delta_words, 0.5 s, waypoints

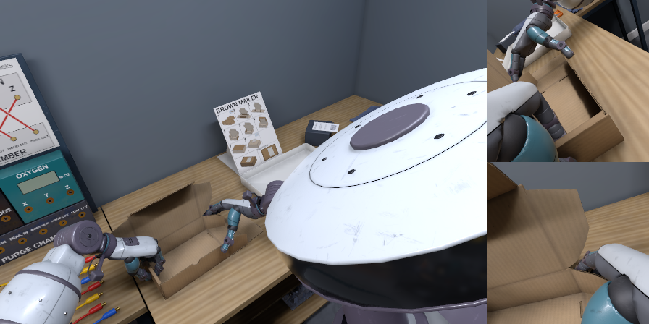R -161 756 689, -66 64 -40, -43 13 89, 119, tips 22 -27 144, 30 144 145, 6 142 148. L -338 768 557, 0 100 1, -80 1 -60, 0, tips 22 -48 151, 24 -72 153, 9 -56 78. Base. Camera 808, -5 57 82, 100 9 0

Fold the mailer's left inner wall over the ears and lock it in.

R right 1 near 6 cw 2t500500500i500500500m500499500 L left 5 down 3 away 4 cw 2t501489496i501509497m500499501 B500500500
